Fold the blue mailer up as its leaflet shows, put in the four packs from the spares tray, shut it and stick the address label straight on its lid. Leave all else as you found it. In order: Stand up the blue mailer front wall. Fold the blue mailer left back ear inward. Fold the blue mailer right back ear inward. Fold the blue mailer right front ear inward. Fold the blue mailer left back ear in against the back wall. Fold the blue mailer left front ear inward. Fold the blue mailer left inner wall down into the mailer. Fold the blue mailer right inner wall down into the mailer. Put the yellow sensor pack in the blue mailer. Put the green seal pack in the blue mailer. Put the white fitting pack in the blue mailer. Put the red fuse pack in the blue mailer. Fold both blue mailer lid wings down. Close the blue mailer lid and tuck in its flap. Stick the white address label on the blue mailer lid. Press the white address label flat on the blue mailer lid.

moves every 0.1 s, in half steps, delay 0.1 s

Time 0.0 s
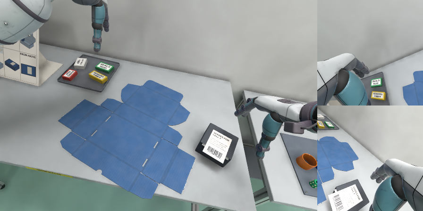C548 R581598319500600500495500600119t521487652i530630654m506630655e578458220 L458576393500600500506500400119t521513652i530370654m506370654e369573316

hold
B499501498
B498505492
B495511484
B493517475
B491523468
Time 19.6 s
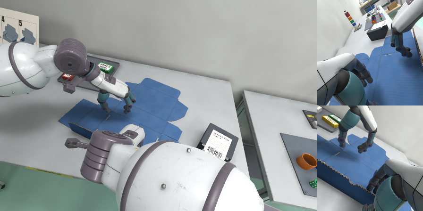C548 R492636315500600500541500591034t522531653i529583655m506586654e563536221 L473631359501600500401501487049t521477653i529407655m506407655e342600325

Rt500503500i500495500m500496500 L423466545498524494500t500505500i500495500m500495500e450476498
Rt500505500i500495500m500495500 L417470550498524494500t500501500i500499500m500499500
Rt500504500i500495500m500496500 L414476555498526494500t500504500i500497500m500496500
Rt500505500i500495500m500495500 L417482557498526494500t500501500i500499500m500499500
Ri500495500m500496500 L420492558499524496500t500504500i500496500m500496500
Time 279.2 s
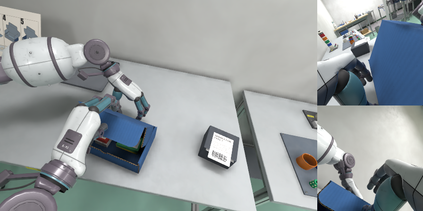C548 R475597319528561574522421557042t522528653i530590654m506590654e541632203 L487633354504598483404509526060t522482653i530402654m506402655e358592330

R498548501491500504500e500508489
R501544502493500503500
R501540502494500502500t500498501
R501538502t500497501
R503536501t500498501
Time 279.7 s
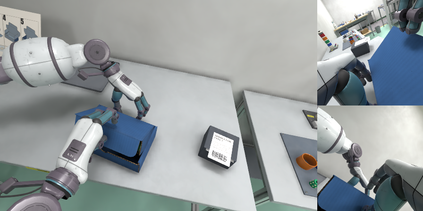C548 R474609318526568569524427563043t521527653i530590654m506590654e540634200 L487633355504598483404509526060t521482653i530402654m506402655e358592330

R502532499 Lt500501501
R503520501 Li500500501
Rt500501500
hold
hold
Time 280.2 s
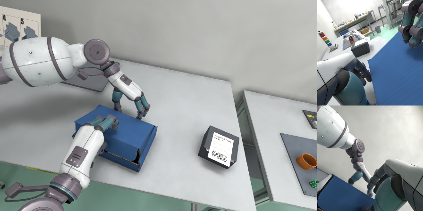C548 R474614317526568568524427564045t521525654i530590654m506590654e540636196 L487633355504598483404509526060t521482654i530402655m506402655e358592330

R503502507t500502499
R504502509
R503508507t500503499 Lt501500499i500499499
R502514506
R501518502
R501518502t501502500
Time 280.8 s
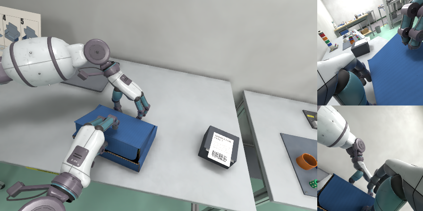C548 R474616318526568568524427564043t521526653i530590654m506590654e540637196 L487633355504598483404509526060t521482653i529402654m506402655e358592330

R501512502 Lt502501500
Rt501501501
hold
Rt501501501
R501502504 Li501500501
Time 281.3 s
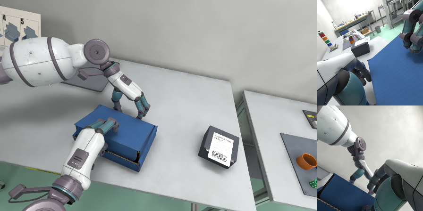C548 R474618318526568568524427564043t521527653i530590654m506590654e540637194 L487633355504598483404509526060t521482653i529401654m506402655e358592330

R501510502 Lt503501501
R499518496500500500500t501499500i500502500m500502500
R497516486493500503500t501495500i500504500m500505500
R494510479485498506500t501494500i500504500m500504500 Li501500500
R492514480487498505500t501495500
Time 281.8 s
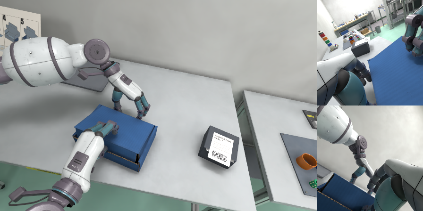C548 R473621315525571566525430567048t522524654i530592654m506593654e540638193 L487633355504598483404509526061t523483654i530402655m506402655e358592330

R493524483t500498500 Lt501500500i500500499
R494532490500500500500
R496536495502500499500 Lt500499500i499500500
R499534496
R499532496502498499500
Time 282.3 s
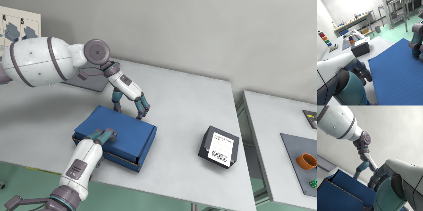C548 R472627312523574563526432569054t522521654i530595654m506595654e539639189 L487633355504598483404509526061t523483654i530402654m506402655e358592330

R499526498 Lt500499500
R500522500500500500500
R501514502 Lt499499500
R500512500m500498501
hold
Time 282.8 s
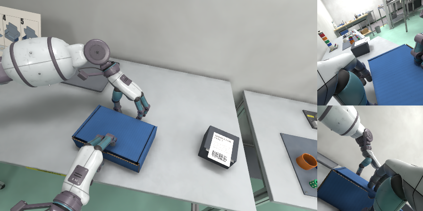C548 R472633312524573564525432569053t522521654i530594654m506595654e538641186 L487633355504598483404509526060t522482654i530402655m506402655e358592330

hold
Lt500501500
Rm500498499
R500498500 L501500502
R500482496 L501492508
R504466488t499501500i500499500e511486506 L503484514t500499500i500502500m500501500
R512462480506500498500 L505476513t500496500
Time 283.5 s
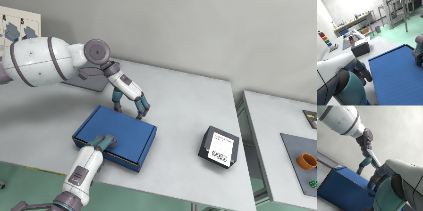C548 R472632311524573564525432569052t522521654i530594654m506593654e538641186 L487633355504598483404509526060t521482654i530402655m506402655e359592330

R521472477509502496500m500501500 L507476508t500499500i500501500
R518486484507502497500 L505484502
R507494495504500499500
hold
hold
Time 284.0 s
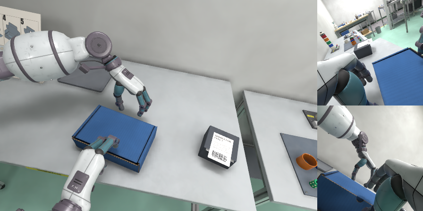C548 R475626307525570567524428565051t521522653i530594654m506594654e542638182 L489628357504598483404509526058t522481654i530403655m506403655e361589331

hold
hold
R530494488506502498500t500501500m500499500 L503484497t500497500i500504500m500504500e500486504
R560488478511502496500t500502500i500499500 L504468494t500495500i500503500m500502500
R583486469515502494500t500504499i500498500 L505458491t501484498i500511499m500505499
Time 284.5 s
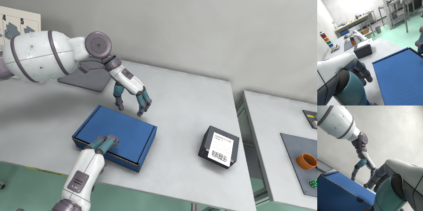C548 R476626307526569568524427564051t521522653i530593654m506594654e543637181 L488628357504598483404509526056t522481654i530404655m506403655e361589331

R585490471517500493500t500502500i500499500m500499500 L504464488503500501500t500499500i500502500m500502500
R585496475517502493500t500502500i500499500 L502472484506498504500t500499500i500504500m500505500
R582504478517502493500t501507499i500496499m500497499 L501478480509498505500t499500500i500503500m500504500
R582506478515502494500t500501500i500498500m500498500e531446427 L500484474509498505500i500505500m500505500
R583508476515502494500t500505499i500497500 L501488470509498505500t500496500i500505500m500505500
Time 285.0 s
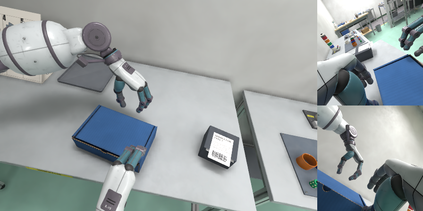C548 R498623301530557576521418553044t522527653i530591654m506592654e554624159 L489619354502599487403506525042t522473653i529412655m506410654e360584332

R586506479515502494500t499498501i500501501 L500492468509498505500t500497500m500504500
R590506482517502493500t500498500 L500492472508498503500t500497500m500504500
R591506485517504493500t500504500i500497500m500498500 L500496483t500496499i500504499m500501499
R589508491515504494500t500501500i500498500m500499500 Lt501489498i500509498m500503499
R585512497513502495500 Lt500499500i500499500m500501500
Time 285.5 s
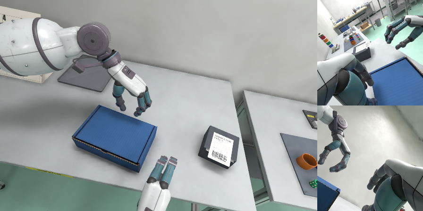C548 R521624296534544583517410541041t521528653i529589655m506590654e560611143 L489617347499600494403501524031t522468653i529417654m506416654e358581333

R582512502511502496500t500504499i500496499m500498499e511472485 Lt500498500i500501500
R579512503509502494500t500499500i500499500m500499500 Lt499505501i500495501
R578512506509502494500t499500500m500500501
R576512507507502497500t500503500i500498500m500499500
R570514509506502498500t500499500i501500500m500498500
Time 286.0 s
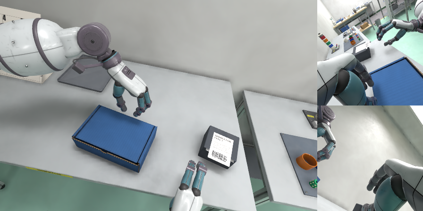C548 R544627297537533587513406531037t521530653i529586655m506589655e563604138 L489617347499600493403501524029t521467653i529418654m506417654e358582333

R565514511506504498500
R562514514506504498500i500501500
R557512514506502498500
R550510512
R530506505502500499500
